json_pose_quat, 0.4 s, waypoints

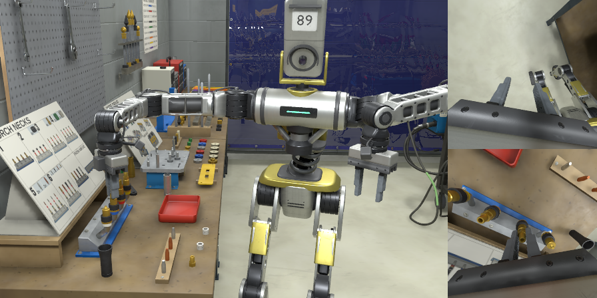R 470 -470 135, 1 0 -100, 56 83 0, 15. L 375 223 182, 0 0 -100, -46 -89 0, 47. Base. Camera 1493 156 618, -92 -27 -29, -28 96 1
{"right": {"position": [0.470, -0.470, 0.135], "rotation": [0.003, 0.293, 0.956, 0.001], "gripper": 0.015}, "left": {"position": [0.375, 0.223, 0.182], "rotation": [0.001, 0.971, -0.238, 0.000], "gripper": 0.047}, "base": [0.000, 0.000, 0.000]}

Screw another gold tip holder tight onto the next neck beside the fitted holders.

{"right": {"rotation": [0.003, 0.475, 0.880, 0.001], "gripper": 0.000}, "left": {"position": [0.375, 0.223, 0.183]}}
